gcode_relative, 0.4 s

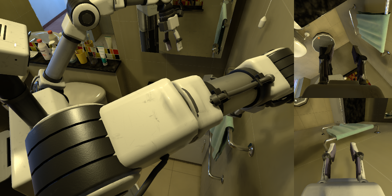R 557 -284 1466, 29 35 -89, 70 55 45, 39. L 650 125 1410, 7 -32 -94, 29 -90 33, 50. Camera 210 -459 1866, 29 61 -73, 86 -50 -8

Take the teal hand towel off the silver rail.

T1 G91 G1 X16.9 Y21.4 Z-30.9 A11.5 B-0.2 C-11.3 S38.9
T2 G91 G1 X21.2 Y-33.7 Z-11.6 A-5.3 B-0.3 C4.5 S41.8
